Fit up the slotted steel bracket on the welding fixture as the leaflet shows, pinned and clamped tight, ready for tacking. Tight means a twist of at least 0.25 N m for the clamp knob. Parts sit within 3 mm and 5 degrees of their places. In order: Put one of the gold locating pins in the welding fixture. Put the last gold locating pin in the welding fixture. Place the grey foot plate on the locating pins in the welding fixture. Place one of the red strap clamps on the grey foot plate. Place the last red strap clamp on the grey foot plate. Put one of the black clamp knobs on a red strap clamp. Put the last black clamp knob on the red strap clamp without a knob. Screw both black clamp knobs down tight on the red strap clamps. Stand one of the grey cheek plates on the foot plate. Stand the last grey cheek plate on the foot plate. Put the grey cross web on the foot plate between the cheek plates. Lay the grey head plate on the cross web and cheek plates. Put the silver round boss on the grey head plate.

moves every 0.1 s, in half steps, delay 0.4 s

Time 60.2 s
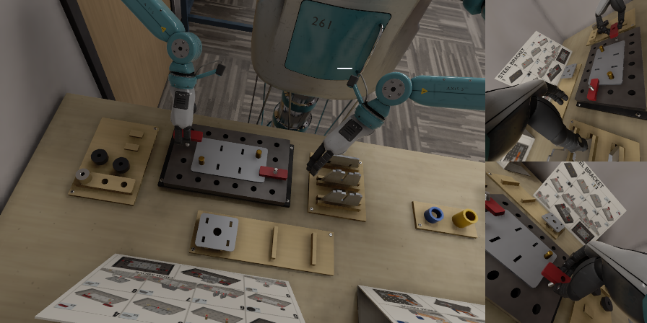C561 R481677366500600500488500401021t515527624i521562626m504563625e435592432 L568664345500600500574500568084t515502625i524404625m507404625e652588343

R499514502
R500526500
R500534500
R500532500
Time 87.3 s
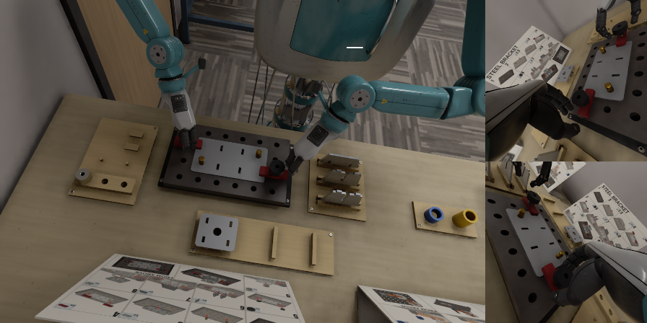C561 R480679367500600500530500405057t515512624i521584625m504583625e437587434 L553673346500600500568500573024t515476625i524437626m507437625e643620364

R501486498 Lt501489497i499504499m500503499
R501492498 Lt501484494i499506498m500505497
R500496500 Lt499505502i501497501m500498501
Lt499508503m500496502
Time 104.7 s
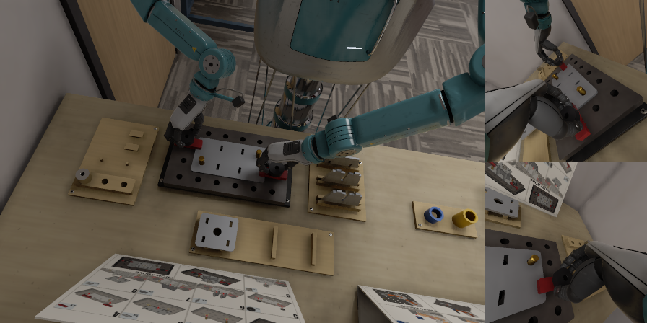C561 R481680365500600500422500438033t513523624i523570625m504572625e449613430 L540681346500600500599500487032t523476624i524430625m505430625e619587345

Rt509516496i498489497m500493498 Lt491486496i500503499m501507498
Rt503505499i499497499m500498499 Lt497496499i499501500m500502500
Rt500499500i500501500m500501500 Lt500501500i499499500m500499500
Rt500498500i500501500m500501500 L500498494t499501500i500499500
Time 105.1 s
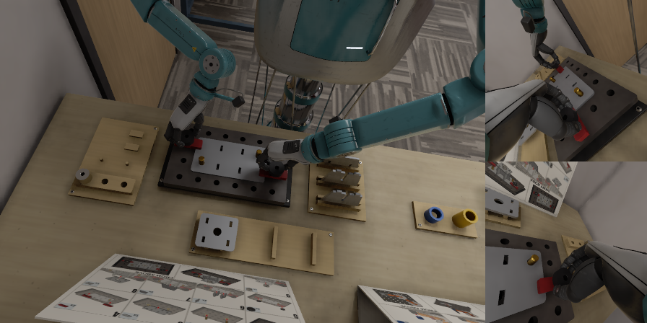C561 R481680365500600500422500438033t514523624i522570625m504573625e449613430 L541681347500600501598500482030t520476624i524433625m507429625e620589345

Rt500498500i499501500m500501500 Lt498502500i500498500m500498500
Rt500498500i499501500m500502500 Lt498502500i500498500m500498500
R500500500t500494500i499505500m500506500 Lt497506500i500493500m500494500
Rt501490500i499510500m500508500 Lt494511500i500488501m500491500
Rt501492500 Lt494510500
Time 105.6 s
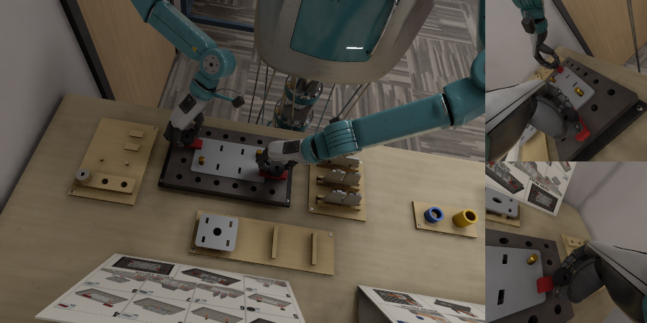C561 R481680366500600500421500439038t514521624i523574626m503574626e449613430 L540681347500600500598500482034t522478624i524431625m507427625e620589345

Ri499504499 Lt496505500i500494500
Ri499500500m501500500 Lt499501500
hold
Lt500499500
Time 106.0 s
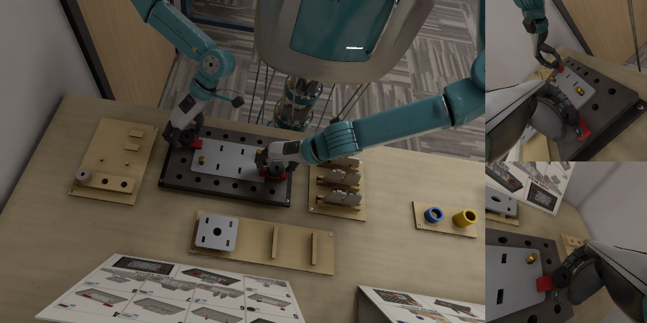C561 R481680366500600501421500439052t515514624i522581626m503581626e449613430 L541680346500600500598500482051t518487625i524421626m507419626e621589345

hold
R500496500500498500500 L499496502500502500500
R501480498500490500500 L499480502500510500500
R499466497500478500500 L504466502500514500500e526504500
R495460496500464500500 L513464499500506500500e534498497
R491462496500454500500 L525472497500490500500e539488494
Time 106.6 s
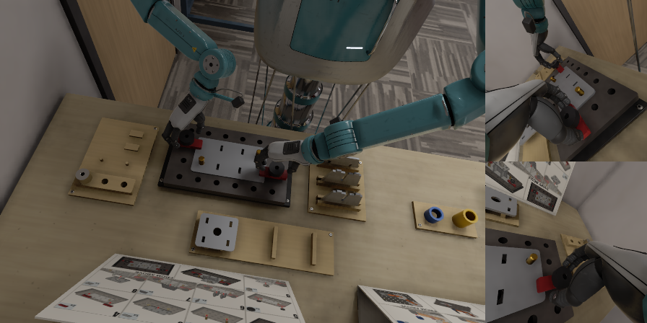C561 R481680366500600500421500439056t515511624i521583626m504582626e449613430 L541680346500600500598500482056t515489625i524418625m507417625e621590345

R485466494500446500500 L535484495500470500500e549486496
R482470492500440500500 L543494496500454500500e567512506
R480472490501434498500 L548496498502444501500e585542520
R480472490501430498500 L554494496502436501500
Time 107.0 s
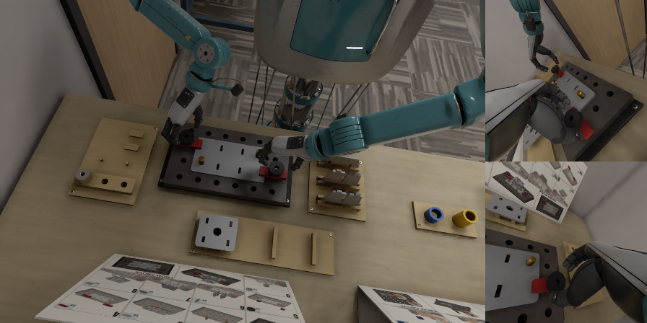C561 R480673365500600500434500425056t515511624i521583626m504582626e445606431 L543674346500600500597500477056t515489625i524418625m507417625e625589345

R479472489499430497500 L559490494500432500500
R480474492499430497500 L561492493498430499500
R482476492500436500500 L561494493498430499500
R484478491500446500500 L561496495498432499500
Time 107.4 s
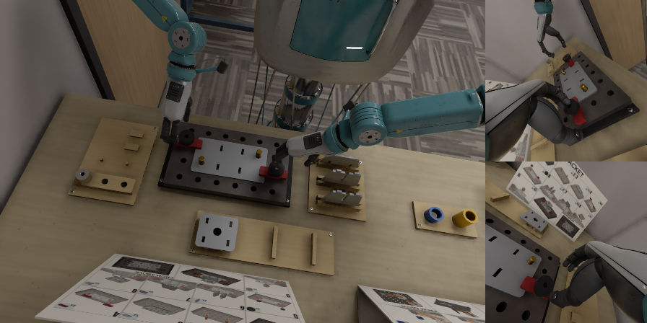C561 R476667364500600501473501404056t515511624i521583626m504582626e437589433 L552672346500600501599500510056t515489625i524418625m507417625e638592346

R486484492498460499500 L561498495500432500500
R492492494498472499500 L561500493500432500500e529528536
R494496498500484500500 L561500495500434500500e520522530
R498498499500492500500 L557500498498438499500e515522528
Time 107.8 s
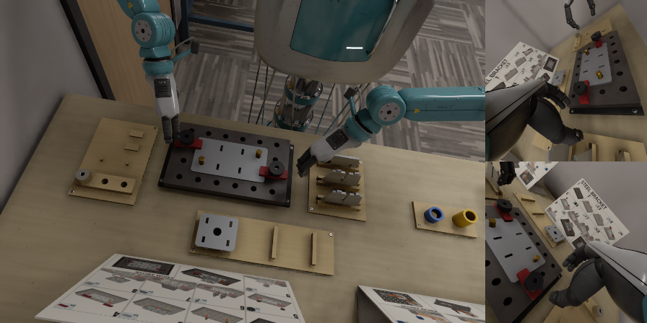C561 R473662362500600501520501402056t515511624i521583626m504582626e435573436 L564671344500600500582500557056t515489625i524418625m507417625e655604356

L550500499498444499500e508522523
L543500500501452498500
L532504502501466498500
L523508503501478498500
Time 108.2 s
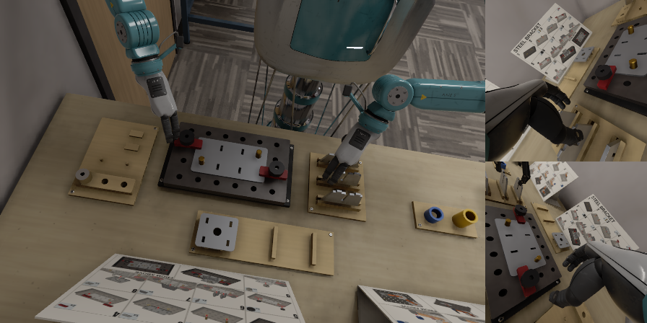C561 R471660361500600500537500407056t515511624i521583626m504582626e434571436 L577670343499600500546500589056t515489625i524418625m507417625e662610364

L512510503500488500500
L506508502500494500500
hold
hold
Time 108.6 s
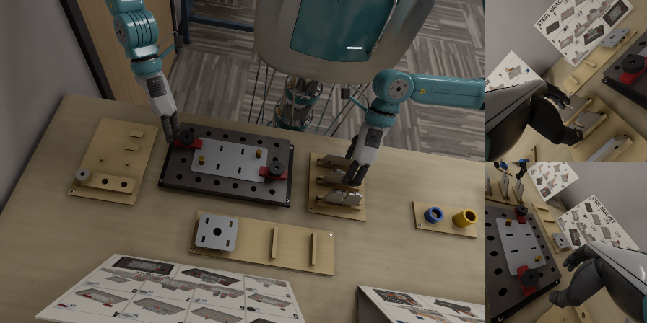C561 R471660361500600500538500407056t515511624i521583626m504582626e434570436 L586671343500600500517500598056t515489625i524418625m507417625e663614368

hold
hold
hold
hold
hold
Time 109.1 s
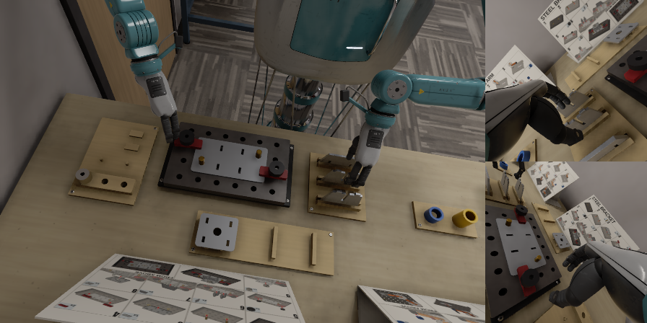C561 R471660361500600500538500407056t515511624i521583626m504582626e434570436 L587672343500600500513500599056t515489625i524418625m507417625e664615369

L498500499
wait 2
L501516498500502500500t500499500i500502500m500502500
L502530496t500493500i500507500m500508500
L503536499500502500500t500488500i500512500m500512500
L501530503t500489500i500512500m500512500
L501518503t500491500i500505500m500506500
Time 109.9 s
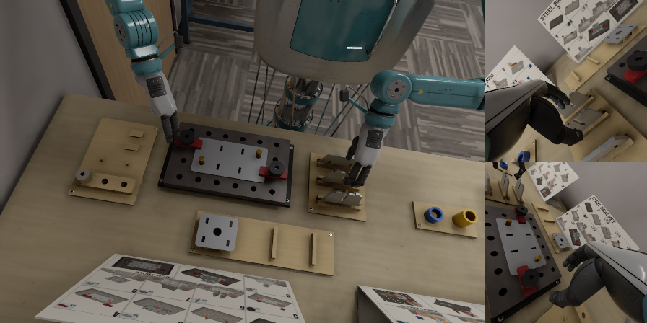C561 R471660361500600500538500407056t515511624i521583626m504582626e434571436 L586672343500600500513500599056t515489625i524418625m507417625e663615369

Lt500497500i500504500m500504500
Lt500501500i500501500m500501500
Lt500495499i499504500m499504499
Lt500498500i500501500m500501500
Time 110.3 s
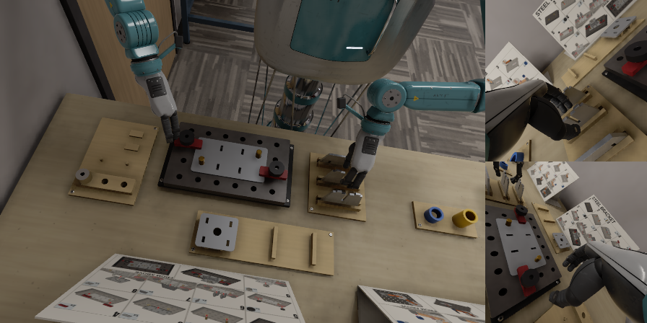C561 R471660361500600500538500407056t515511624i521583626m504582626e434571436 L587679343500600500514500599032t516478625i524430625m507430626e663617371

Lt500496499i500502499m500502499
Lt499497500i500504500m500504500
Lt499496500m500505500
Li500503500
Lt500496500i500505500m500505500
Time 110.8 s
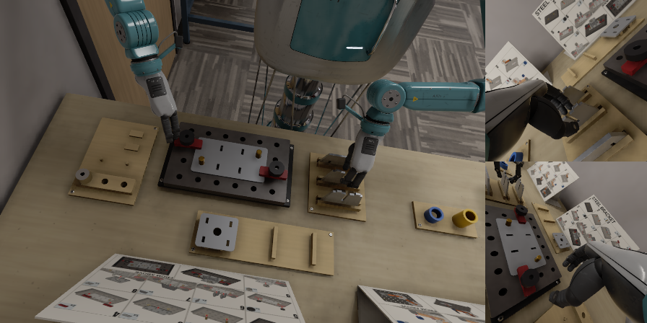C561 R471660361500600500538500407056t515511624i521583626m504582626e434571436 L587679343500600500514500599025t516473624i524434625m506434625e663617371

Lt500496500m500505500
Lt500496500i500504500m500505500
Lt500496500i500505500m500505500
Lt500496500i500505500m500505500
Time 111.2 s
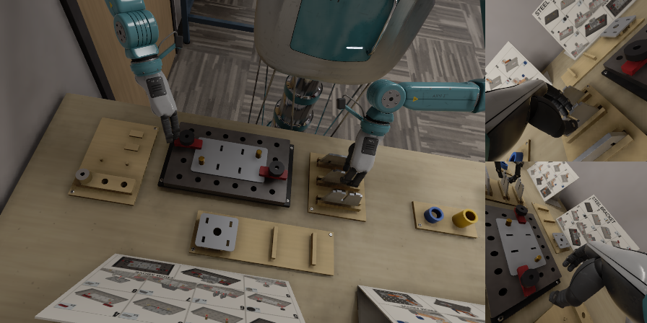C561 R471660361500600500538500407056t515511624i521583626m504582626e434571436 L587679343500600500514500599017t515470624i524437625m507438625e663617371

Lt500496500i500505500m500505500
Lt500499500i500504500m500501500
Lt501495498i499502499m500502498
Lt501489496i499503498m499504497
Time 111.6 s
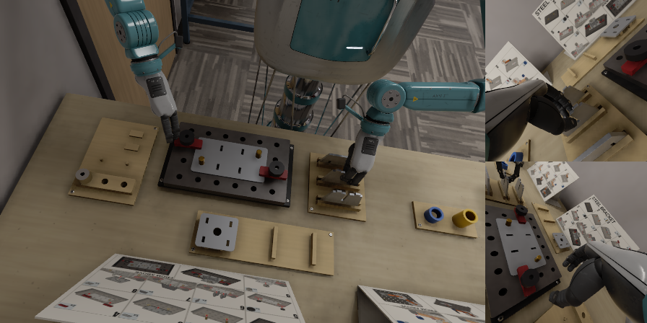C561 R471660361500600500538500407056t515511624i521583626m504582626e434571436 L587679343500600500514500599007t515465624i524443625m507444625e663617371

Lt501486495i499504497m499506497
Lt501488496i499505498
Lt501488496i499506498
L500490500
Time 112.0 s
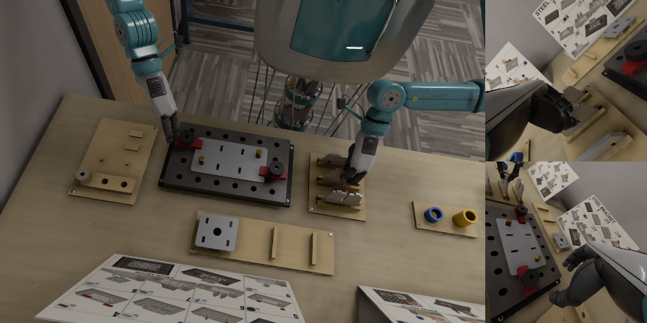C561 R471660361500600500538500407056t515511624i521583626m504582626e434571436 L587679343500600500514500599003t515464625i524446626m507446625e663617371

L500474500
L500458500e503482486
L500450500
L500458500
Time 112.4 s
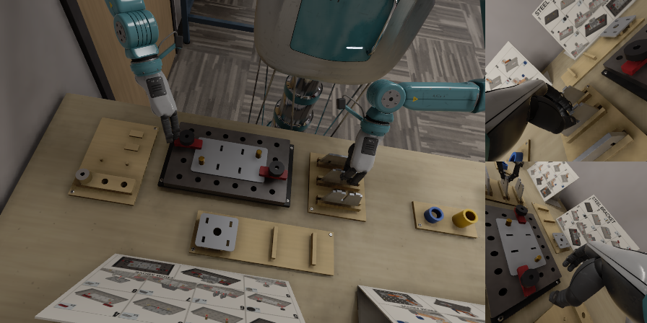C561 R471660361500600500538500407056t515511624i521583626m504582626e434571436 L587679343500600500514500599001t515462624i524446625m506446625e663617371

L500476500
L500490500
hold
hold
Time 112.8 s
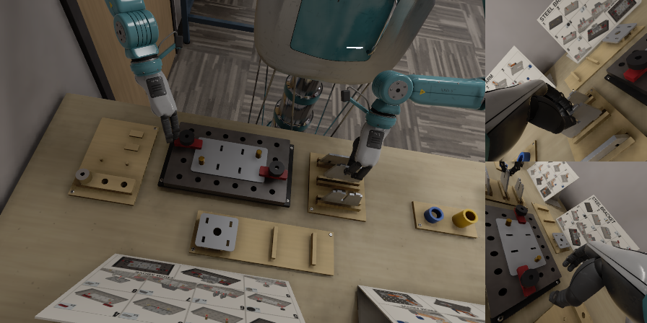C561 R471660361500600500538500407056t515511624i521583626m504582626e434570436 L587671343500600500514500599001t515462624i524446625m506446625e664614369

hold
hold
hold
L498470499
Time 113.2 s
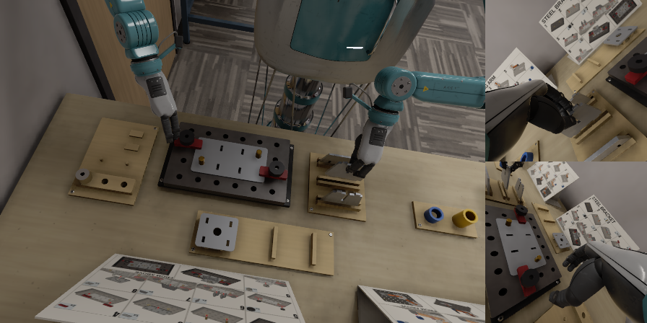C561 R471660361500600500538500407056t515511624i521583626m504582626e434571436 L587669343500600500514500599001t515462624i524446625m506446625e664614368

L494442500500502500500
L473438502500514500500
L449452509501528498500e470484468
L423472514501540498500e454490464
L407488516500548500500e443494466
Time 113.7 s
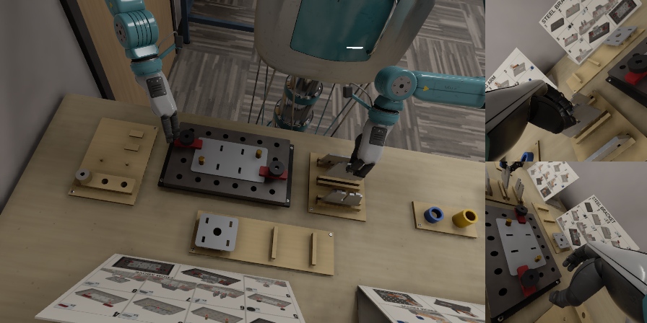C561 R471660361500600500538500407056t515511624i521583626m504582626e434571436 L587667343500600500514500599001t515462624i524446625m506446625e664613368

L401498515500552500500e439496469
L401500515500552500500e438494472
L400502517500552500500e435490473
L400500517499552502500e433486474
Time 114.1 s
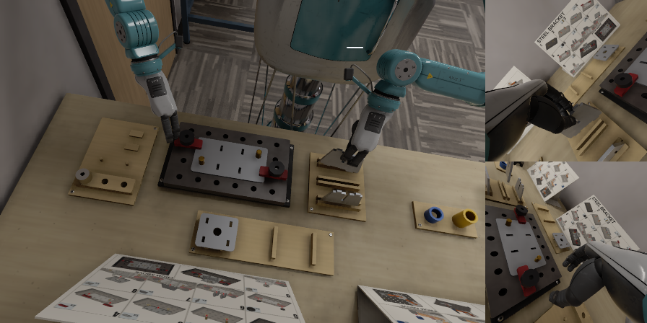C561 R471660361500600500538500407056t515511624i521583626m504582626e434570436 L577657345500600500532500595001t515462624i524446625m506446625e659610362

L398500516501554503500e430484476
L396500516501554503500e424482480
L398504516500552500500e420480484
L401506515500552500500e418476488
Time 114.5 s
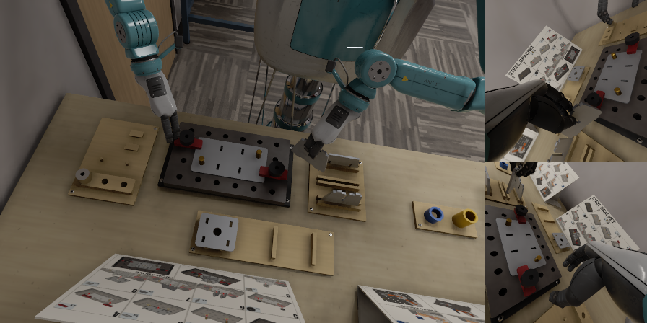C561 R471660361500600500538500407056t515511624i521583626m504582626e434570436 L557657348501600500564499577001t515462624i524446625m506446625e645609356

L403504516501552503500e417474492
L403500514501554503500e414474499
L402502512499552502500e409492517
L404508512499550502500e404500530
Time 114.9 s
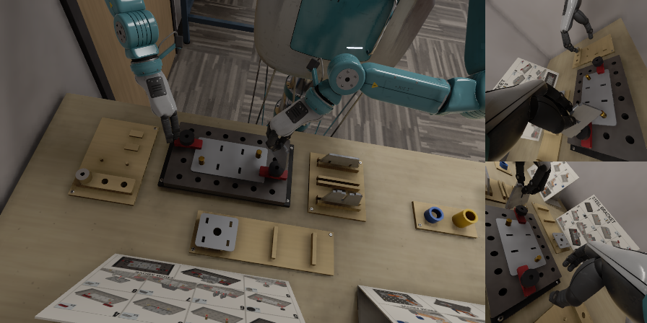C561 R471660361500600500538500407056t515511624i521583626m504582626e434570436 L535658352501600500588499547001t515462624i524446625m506446625e629605352

L421522513502542501500
L442534511502532501500
L470544505499516502500
L490544503499506502500m500507496
